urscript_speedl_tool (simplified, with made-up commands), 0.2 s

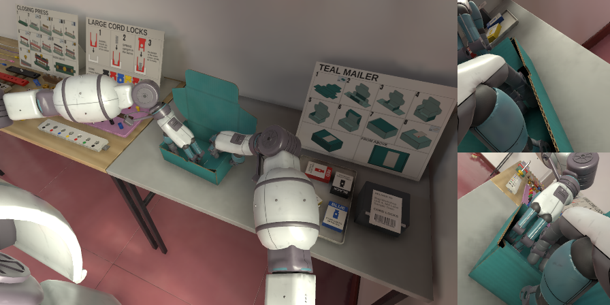R -33 676 586, -18 92 35, -84 -33 43, 34, tips 21 31 153, 30 86 154, 6 85 154. L -181 725 634, 2 100 4, -85 -1 52, 56, tips 21 -20 153, 30 -96 155, 6 -96 154. Base. Camera 1548, -2 74 67, 100 3 0

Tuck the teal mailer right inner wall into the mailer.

right: speedl(in_tool([0.015, -0.013, 0.050, 0.39, -0.51, -0.18]), a=5)
right: rq_move(183)
right: set_thumb([0.000, 0.000, 0.000])
right: set_index([0.000, -0.003, 0.005])
right: set_middle([0.000, 0.000, 0.000])
left: speedl(in_tool([0.000, 0.000, 0.000, 0.00, 0.00, 0.00]), a=5)
left: rq_move(126)
left: set_thumb([0.000, 0.000, 0.000])
left: set_index([0.000, 0.000, 0.000])
left: set_middle([0.000, 0.000, 0.000])
set_base([0.000, 0.000, 0.00])
